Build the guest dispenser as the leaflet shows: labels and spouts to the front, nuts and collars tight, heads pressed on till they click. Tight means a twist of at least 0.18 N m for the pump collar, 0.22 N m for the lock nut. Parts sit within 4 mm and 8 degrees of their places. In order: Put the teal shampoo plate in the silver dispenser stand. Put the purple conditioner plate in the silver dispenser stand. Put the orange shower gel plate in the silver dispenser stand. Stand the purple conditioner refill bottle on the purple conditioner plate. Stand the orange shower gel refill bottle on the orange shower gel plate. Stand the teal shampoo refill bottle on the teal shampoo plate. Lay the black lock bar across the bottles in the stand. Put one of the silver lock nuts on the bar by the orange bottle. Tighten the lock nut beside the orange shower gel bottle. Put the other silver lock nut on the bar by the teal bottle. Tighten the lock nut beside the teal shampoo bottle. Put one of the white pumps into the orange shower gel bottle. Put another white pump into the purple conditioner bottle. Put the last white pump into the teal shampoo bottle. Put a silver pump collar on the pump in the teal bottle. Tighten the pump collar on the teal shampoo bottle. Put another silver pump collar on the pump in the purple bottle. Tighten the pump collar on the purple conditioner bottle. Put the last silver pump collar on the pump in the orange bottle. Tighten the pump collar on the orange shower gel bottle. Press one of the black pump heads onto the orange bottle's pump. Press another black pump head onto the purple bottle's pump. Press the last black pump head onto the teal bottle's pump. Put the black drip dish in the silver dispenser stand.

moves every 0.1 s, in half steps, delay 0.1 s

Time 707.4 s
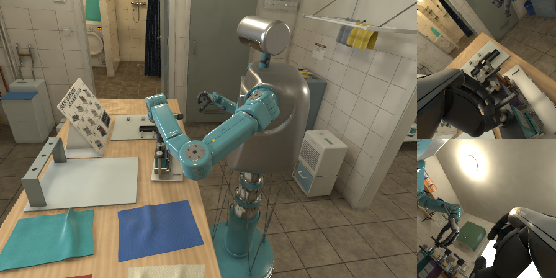C530 R495635566448537423479407469022t517521606i517573608m506544574e585655586 L458640485501600500522500402015t515469624i523438625m506439624e498610402

L500494500
Lt502470487
hold
hold
L500496500
L501498498
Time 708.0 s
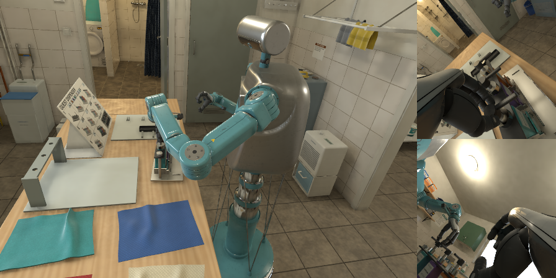C530 R495635566448537423479407469022t517521606i517573608m506544574e585655586 L458639485501600500522500402016t515469624i523438625m506439625e497610402

L501500498
L498502499
hold
L500502500
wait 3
Lt501477492i499513496m500511496
Lt500492498i500505499m500504499
